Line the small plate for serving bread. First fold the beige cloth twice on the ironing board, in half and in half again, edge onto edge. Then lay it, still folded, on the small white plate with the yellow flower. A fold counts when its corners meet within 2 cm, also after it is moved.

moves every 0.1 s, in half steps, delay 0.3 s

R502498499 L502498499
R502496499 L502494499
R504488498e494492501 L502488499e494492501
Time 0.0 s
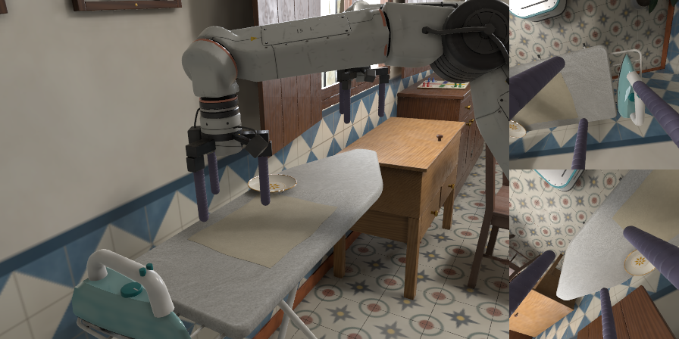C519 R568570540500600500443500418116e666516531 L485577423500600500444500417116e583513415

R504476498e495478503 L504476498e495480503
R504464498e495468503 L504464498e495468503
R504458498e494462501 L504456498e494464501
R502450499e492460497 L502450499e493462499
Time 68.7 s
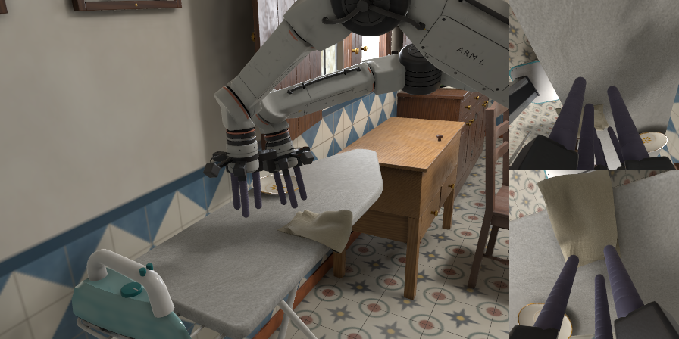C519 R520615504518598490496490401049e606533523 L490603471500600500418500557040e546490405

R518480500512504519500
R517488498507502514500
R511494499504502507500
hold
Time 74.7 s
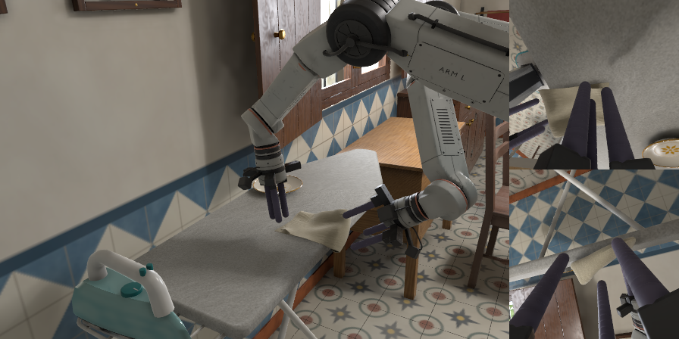C519 R553629485430553548473542414075e604515510 L509621492511599493418513556021e548504426

hold
hold
hold
hold
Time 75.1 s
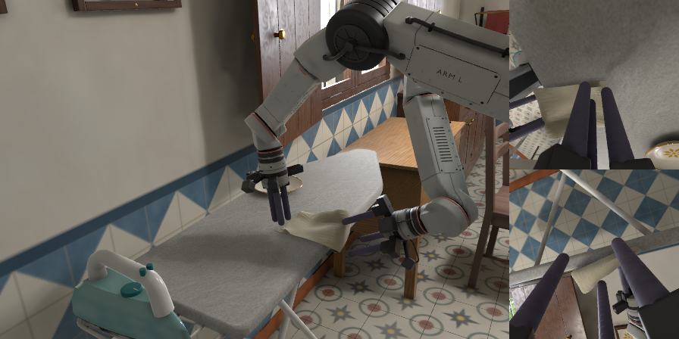C519 R553633486428548550471544415075e602523511 L511623494511599493418513556021e548505428

R501498502 L502498499
hold
hold
L502500499
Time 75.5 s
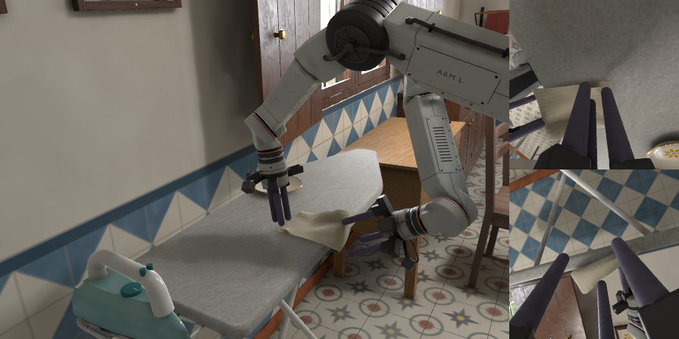C519 R552633486428548550471544415075e602523511 L511623494511599493418513556021e548505428

L504516498499500498500
L504532498
L504530500
L503520501
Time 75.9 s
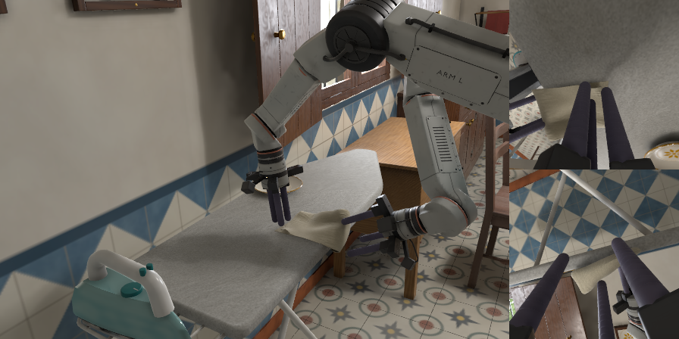C519 R552633486428548550471544415075e602523511 L510624493511599493418513556021e548506428

L502508499500500500500
L502502499
L502504499
L502502499500500500496
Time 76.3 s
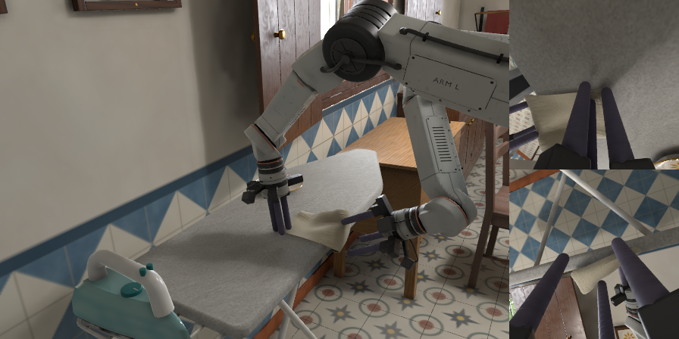C519 R552633486428548550471544415075e602523511 L511630493512599492419514556021e547510429

L502502499497500499500
L500502500496500497492
L501502502498500496500
L502502499498500496500
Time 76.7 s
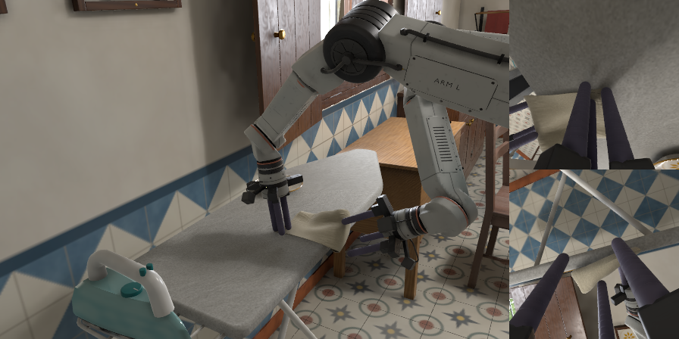C519 R552633486428548550471544415075e602523511 L510630493512599492419514556018e546510429

L502502499
hold
L502498499
L502492499
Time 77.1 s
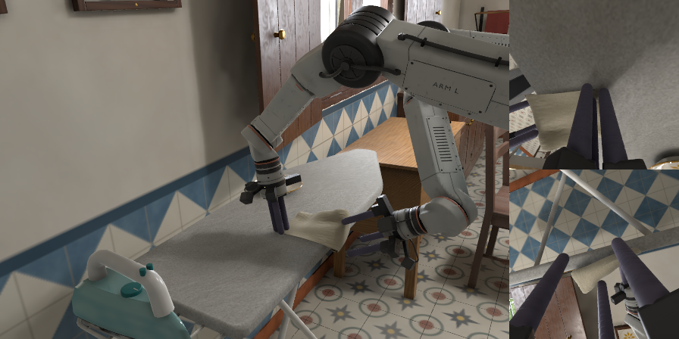C519 R552633486428548550471544415075e602523511 L510630494514599491419517556013e546513430

L502484499
L503472501500500500508
L503456505
L504450507
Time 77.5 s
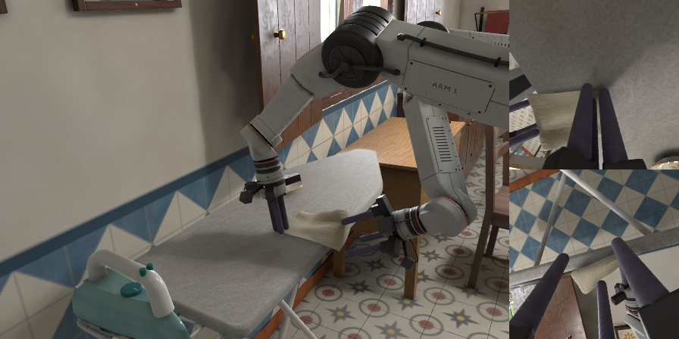C519 R552633486428548550471544415075e602523511 L510629494515598490419517556013e546513430

L503466505
hold
L503500501
hold
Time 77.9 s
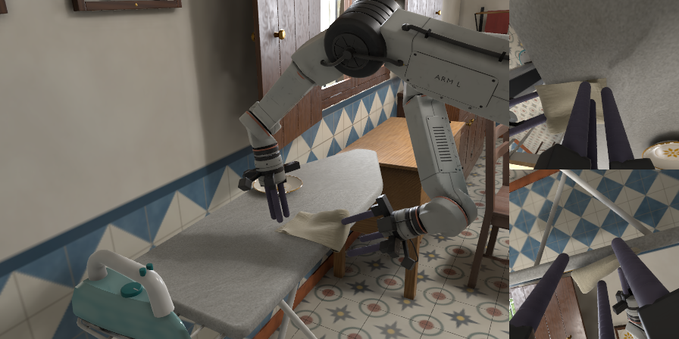C519 R552633486428548550471544415075e602523511 L510621495514599491419517556021e547508429

hold
hold
hold
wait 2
L504498498
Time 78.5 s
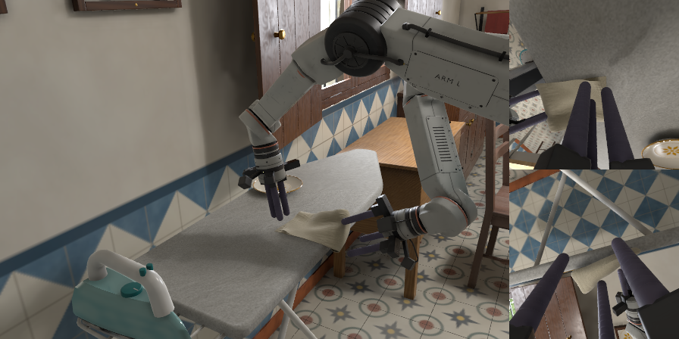C519 R552633486428548550471544415075e602523511 L510621495515598490419518556021e547508429

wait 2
L502496499
R500498500501500502495 L501494497
R488496504505500509500e499528512 L498484492
R477494507510500515491e500548527 L494470488
R473494514512500519500e501560524 L486458478
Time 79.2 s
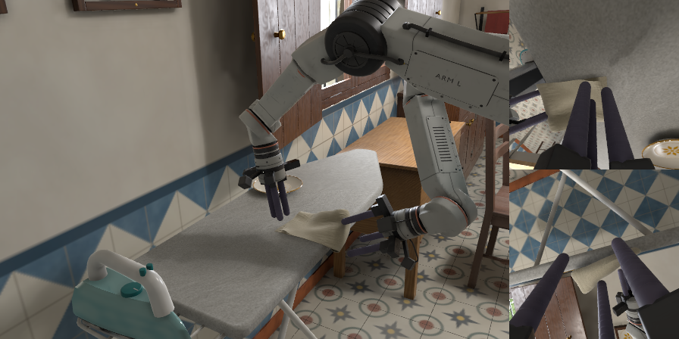C519 R552633486428548550471544415075e602523511 L510620495515598490419518556021e547508429

R475492517513500520486e503556523 L482452469500500500506
R486494512510500515500e505544522 L474454457503500505500
R496496505505500506490e505532515 L466458450505500511513
R500498500500500500490e504510512 L461466446508500512500
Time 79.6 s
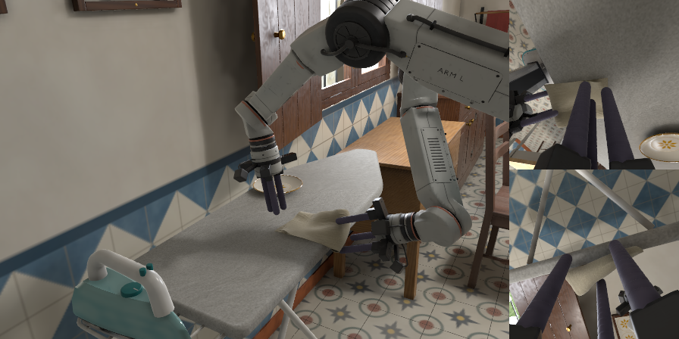C519 R547633488423536553465546419061e602532515 L507614491515598491419517556021e547504426

R503498501497498495490 L458472445508500512504e491476448
R499498503493500490490 L458478454508500512500
R501500502487500484490 L465492457505500509500
R497490504486500482490 L470490468504500507500
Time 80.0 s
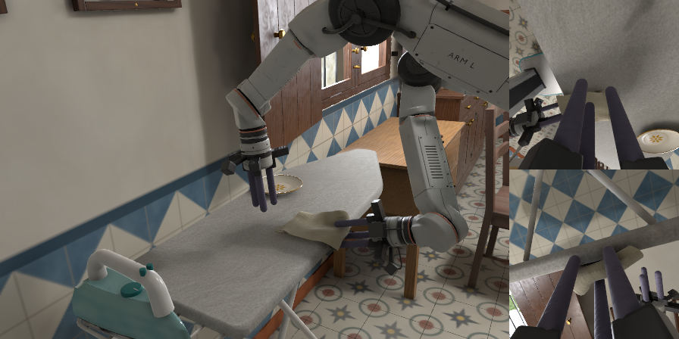C519 R545632489422531554464547420037e603539518 L499605480507600496418509557037e547495415

R502494504489500483490 L482496478503500505500
R503494501493500490490 L492496488
R501492502496500497491 L500496496501500502503
R503492501500500500491
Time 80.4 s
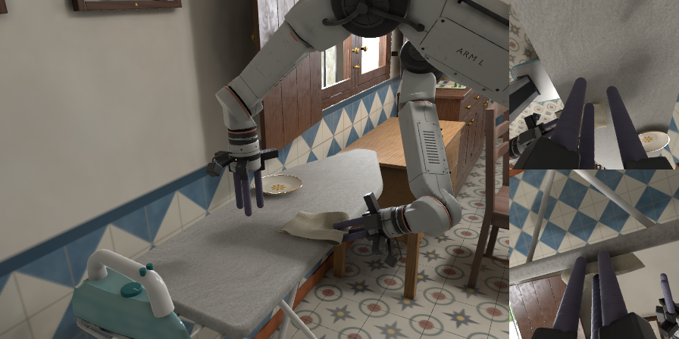C519 R545631490426545551469545416020e605532522 L491604472501600500418501557038e546491406

R503490501501500502491 L503498501
R502492499501500502491
R502496499500500500492
hold
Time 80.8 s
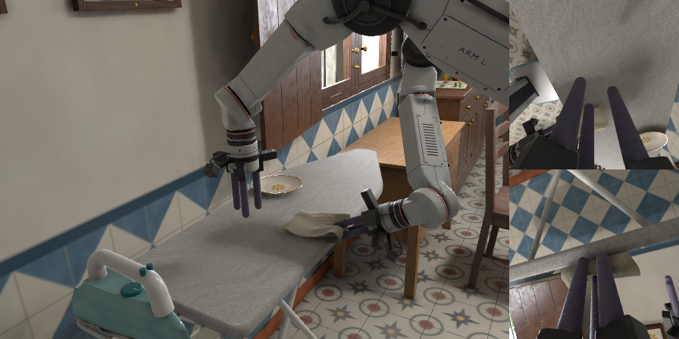C519 R545630490428548550471544415016e607529524 L490603471500600501418500557041e546490404

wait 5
R504500500
hold
hold
hold
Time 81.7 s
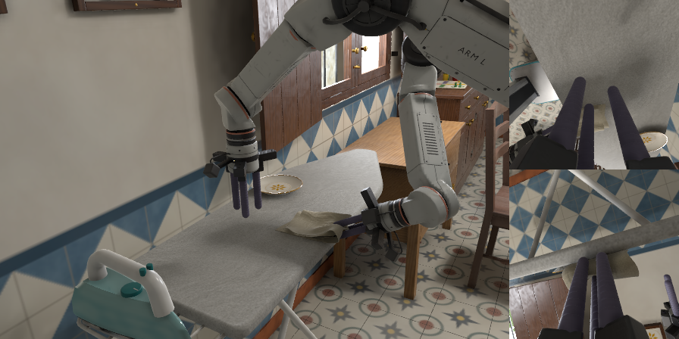C519 R545630490428548550471544415016e607528524 L490603471500600501418500557041e546491404

R502502499500500500510 L514500511497500499497
R503506501501500502500 L528504524495500496494
R505508502505500509500 L538510535495500494500
R504506500510500515511 L543514541494500492490
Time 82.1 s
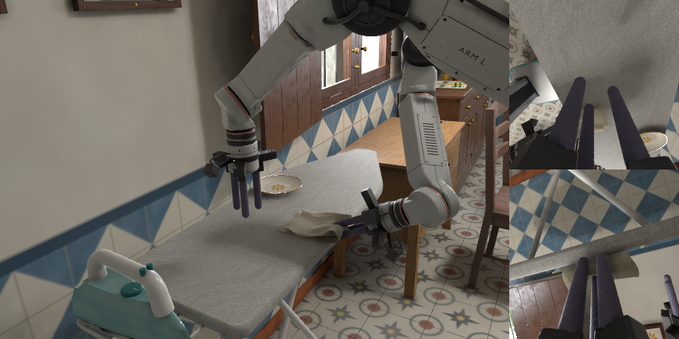C519 R545630490428548550471544415016e607529524 L490604471500600500418500557041e546491404

R504502498514500518500 L549520547492500488500
R505500497512500519515e494552492 L549526547492500488500
R506500499509500513500 L546534546496500493500
R506498499506500508515 L544538547
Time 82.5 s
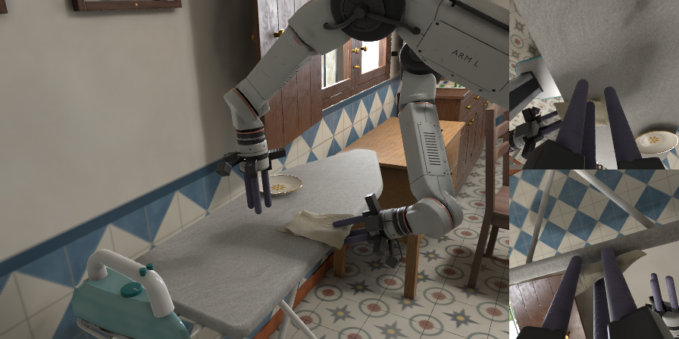C519 R545632490424540552467546417037e605532521 L498606479506600496418507557031e547493412

R505496497502500504500 L538536539
R507498496497500499504 L531536529500500500500
R507498496497500495500 L521530523
R509498495496500493500 L515524517
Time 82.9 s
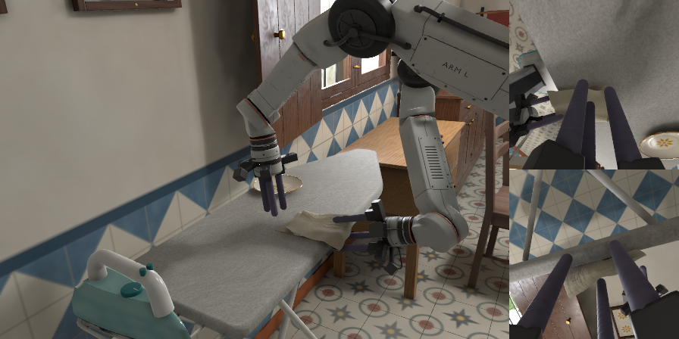C519 R546632489421530554464548420066e604540520 L508615489511599493418513556031e548500422

R507498496495500496500 L509510509
hold
hold
hold
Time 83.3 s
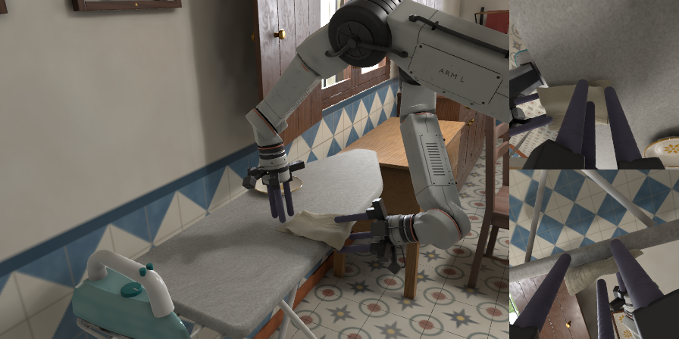C519 R547632488423535553465547419069e604538520 L512621494511599493418513556031e549504427

hold
hold
R500498500
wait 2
R503498501
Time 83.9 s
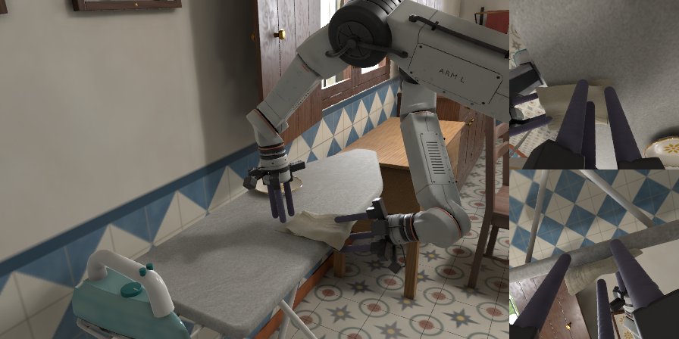C519 R547632488423535553465546418069e604538521 L512621494511599493418513556031e549504428

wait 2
L503522501500492500500
L505542502500484500500
L505542502500488500500
L503526501500496500500
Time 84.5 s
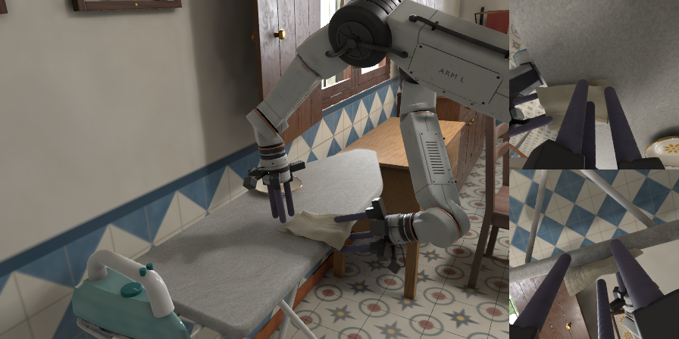C519 R547632488423535553465546419069e604538521 L512621494511599493418513556031e549504427

L502514499
L502506499
L502502499500500500497
L502504499500500500494
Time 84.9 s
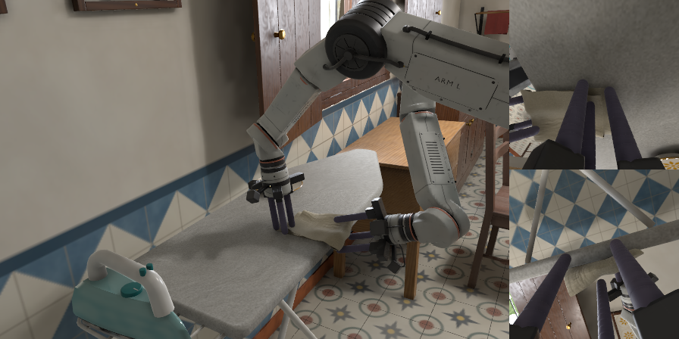C519 R546632489423535553465546419069e604538521 L512630494512599493414514550031e548509430

L502504499499500498500
L501502497498500496494
L499502498495500496500
L498502496495500496495
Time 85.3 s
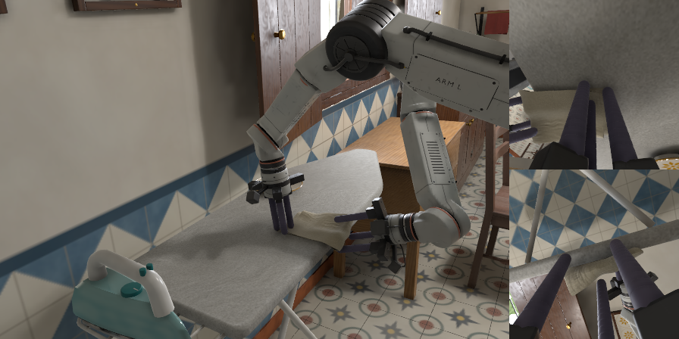C519 R547632488423535553465546419069e604538521 L512630495512599494414513550025e548510430

L498502496497500495500
L498502496497500495500
hold
L500502496
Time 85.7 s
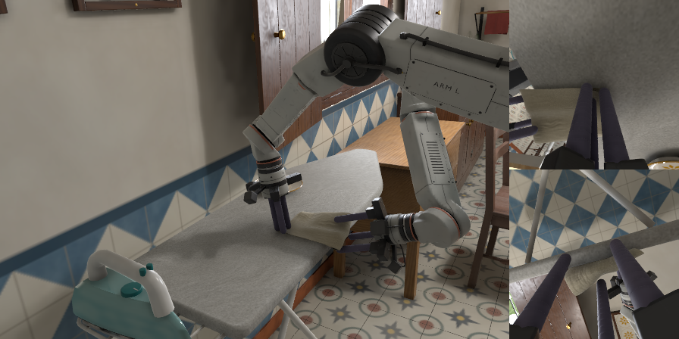C519 R547632489423535553465546419069e604538521 L511630495515599492415517550014e547512431

L500498496
L500492496
L501482497
L503468501500500500516
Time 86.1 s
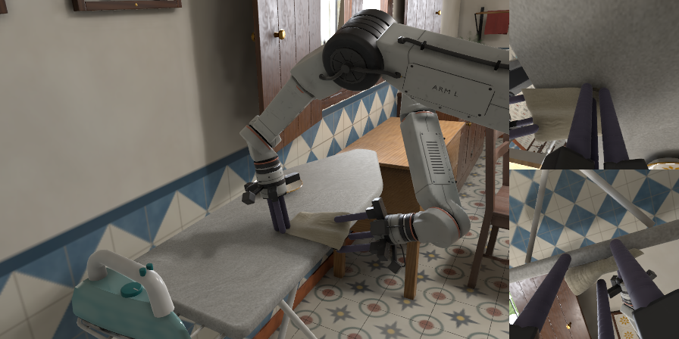C519 R547632489423535553465546419069e604538521 L511630495517598491415519550014e546514431

L505452506
L505446511
L503462510
hold
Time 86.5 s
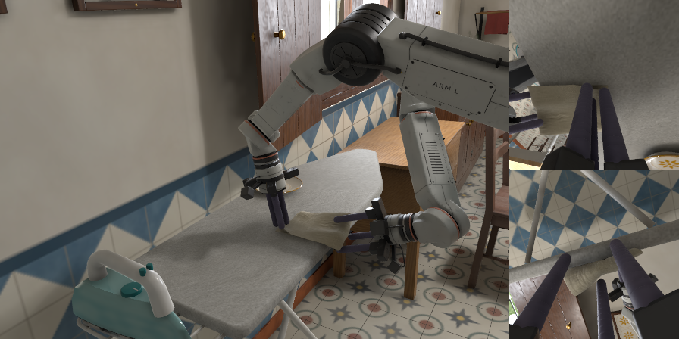C519 R546632488423535553465547419069e604538521 L511625495517598491415519549014e547512430

hold
hold
hold
hold
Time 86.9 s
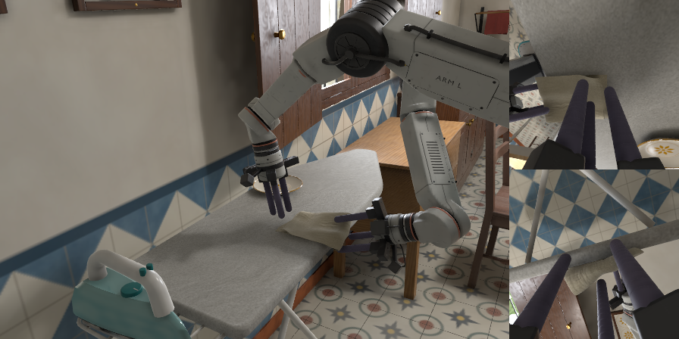C519 R547632489423535553465546419069e604538521 L511619496517598491415519550030e548508430

R500496496503500501497 L525508501505500511506
R496496493505500504492 L547522503510498520510e520456494
R496496488504500507500e496520493 L553530502511500521500e520464499
R494496488504500507495e499528503 L547538503512500519500
R492496493e500520500 L530536502509500513500
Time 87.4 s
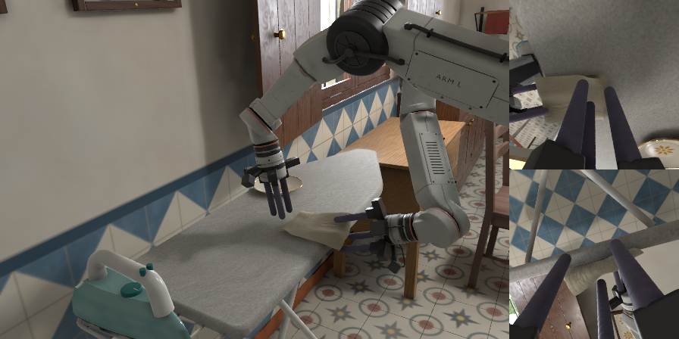C519 R546632488423535553465547419069e604538520 L512620496514599492415516550030e549506429

R493496499501500502489e500506500 L512524501
R496496500 L504512500
R496496500500500500487 L502504499
R498494501
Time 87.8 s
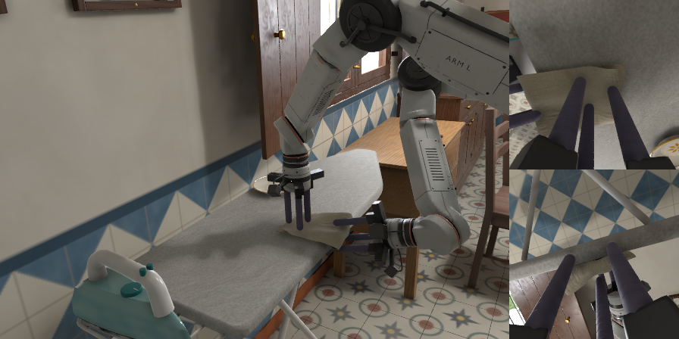C519 R544631486421530554463548420057e604542519 L522628497500600500413500550040e554499430

R501494502500500500490
R499494503500500500490
R499492503500500500490
R499492503501500502490
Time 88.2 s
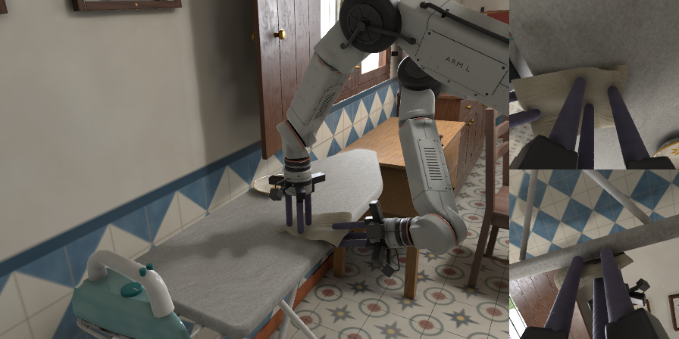C519 R543631486421530554463548420033e603542519 L522630497500600501413500550040e554499431

R497492504501500502493
R497492504500500500493
R497492504500500500494
R497494504500500500494
